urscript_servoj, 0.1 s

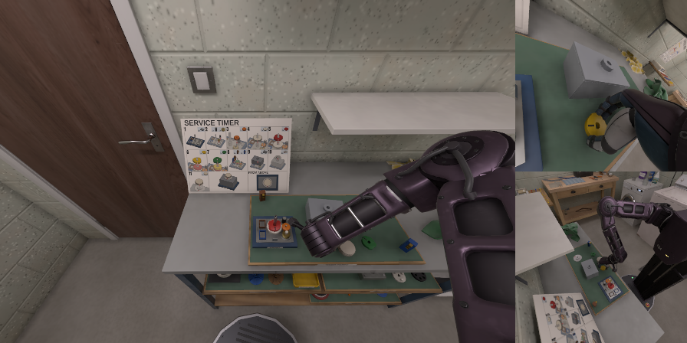R joints 104 16 -146 126 50 -76 163, 409 -126 26, 0 0 -100, 77 -64 0, 33, tips 12 16 104, 20 62 105, 6 62 105, -8 33 50, -18 33 45. Torso joints 709. Base. Camera 130 18 574, 70 17 -70, 23 -97 0
servoj([1.8115, 0.2748, -2.5517, 2.2006, 0.8706, -1.3194, 2.8491])
rq_move(149)
set_thumb([0.012, 0.016, 0.104])
set_index([0.020, 0.062, 0.105])
set_middle([0.006, 0.062, 0.105])
set_ring([-0.008, 0.033, 0.050])
set_little([-0.018, 0.033, 0.045])
set_torso([0.709])
set_base([0.000, 0.000, 0.0000])

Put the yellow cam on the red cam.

servoj([1.8093, 0.2760, -2.5556, 2.2037, 0.8598, -1.3176, 2.8485])
rq_move(196)
set_thumb([0.015, 0.042, 0.096])
set_index([0.018, 0.048, 0.102])
set_middle([0.005, 0.049, 0.101])
set_ring([-0.008, 0.034, 0.048])
set_little([-0.018, 0.034, 0.043])
